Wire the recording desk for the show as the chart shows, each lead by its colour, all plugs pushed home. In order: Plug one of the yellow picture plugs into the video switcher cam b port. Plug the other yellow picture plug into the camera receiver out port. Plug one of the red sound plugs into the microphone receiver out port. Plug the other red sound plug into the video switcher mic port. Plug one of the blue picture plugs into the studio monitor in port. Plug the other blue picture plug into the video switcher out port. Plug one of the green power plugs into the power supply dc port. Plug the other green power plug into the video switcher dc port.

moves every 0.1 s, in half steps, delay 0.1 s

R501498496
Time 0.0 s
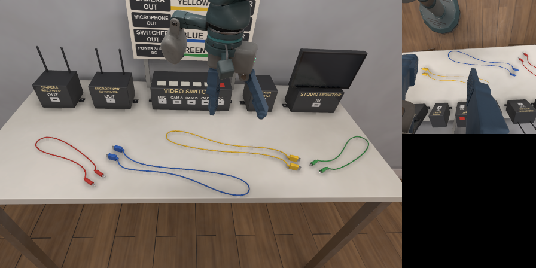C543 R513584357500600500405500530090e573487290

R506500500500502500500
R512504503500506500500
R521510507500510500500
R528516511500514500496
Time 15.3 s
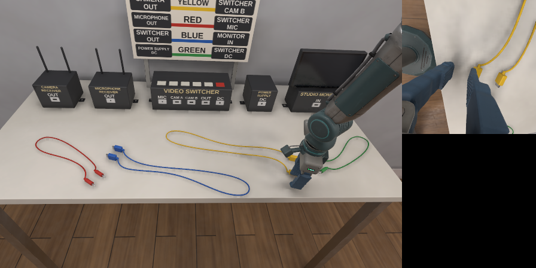C543 R585656371503599514525485596032e592506323

R501498502496500501500
R501498502494500500500
R501498502493500502500
R501498502495500503500
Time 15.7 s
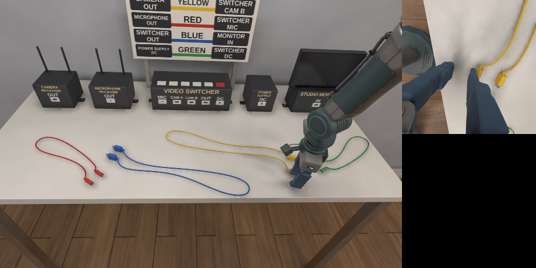C543 R585656371503599512525487596032e593506324

R502498500496500501500
R502498500496500501500
R501500502
R502502500
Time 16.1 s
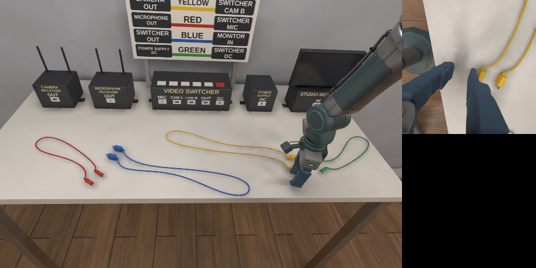C543 R586657372502600507525492597032e594507325

R500502498
hold
R500500498
R502500499
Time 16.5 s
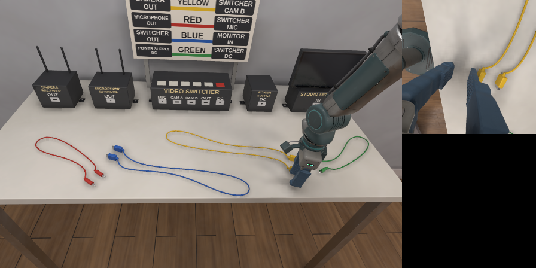C543 R586657372502600507525493597032e594508325

R502500499
hold
R500500498
hold
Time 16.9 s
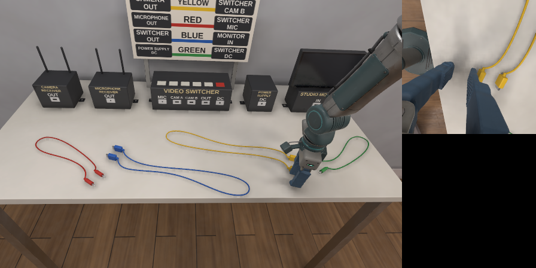C543 R586658372502600507525493597032e594508326

hold
hold
R500498498
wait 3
R503494497
R503492497
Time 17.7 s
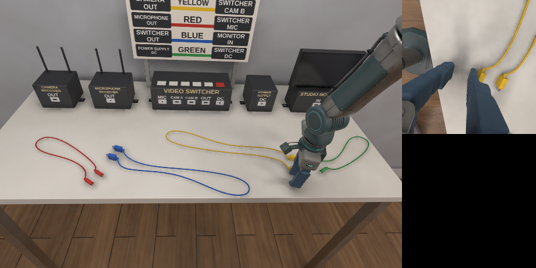C543 R586658372502600507525493597032e594509326

R500490498
R500490498
R500486498
R500484498
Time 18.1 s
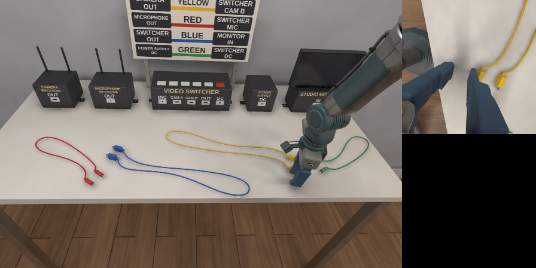C543 R586657372502600507525493596032e594508325

R503482503504502499500
R504484507509504498500
R507488512511506497500
R506494516512506495500
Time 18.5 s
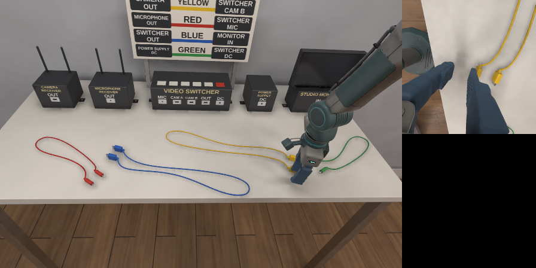C543 R586654373502599510526490596032e594505323

R506498518511506497500
R504500516511504497500
R505500512509504498500
R502500507
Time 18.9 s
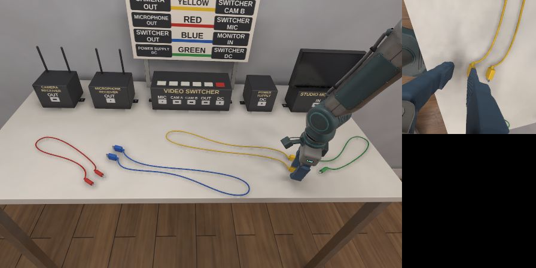C543 R587654377506598518530481594032e593506323

R503500503
R502502500
hold
hold
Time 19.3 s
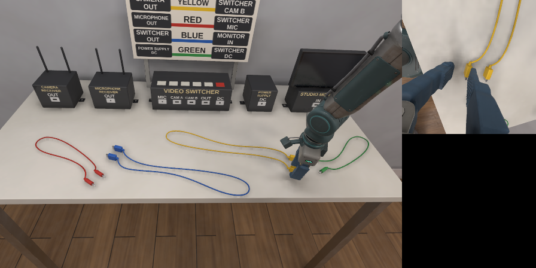C543 R588654379506598519531480593032e593506324

hold
hold
R502498499
hold
R500500498
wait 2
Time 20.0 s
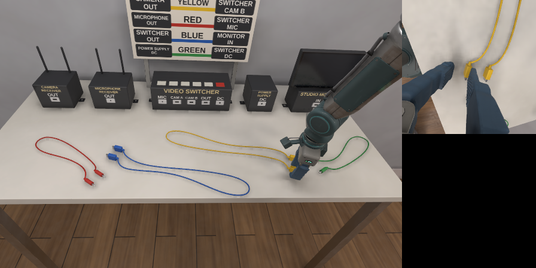C543 R588655379506598519531480593032e593507324

hold
R500498498
hold
R500500498
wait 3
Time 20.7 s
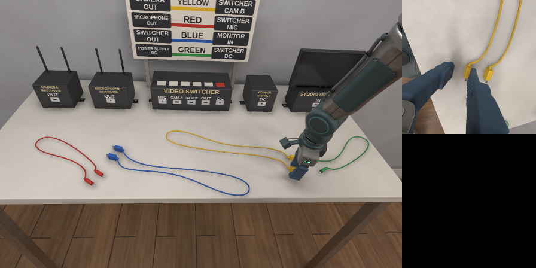C543 R587655379506598519531480593032e593507324

hold
hold
R501500496
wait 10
R501500496
R502498492
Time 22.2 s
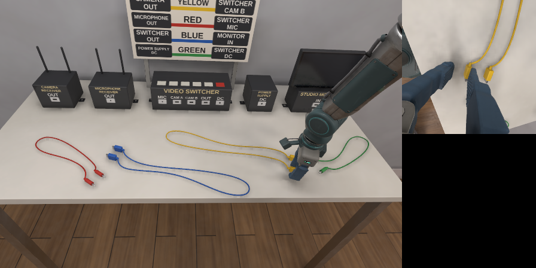C543 R587656379506598519531480593032e593507325

R500498490
R500498490
R499498489
R499498489498500501500
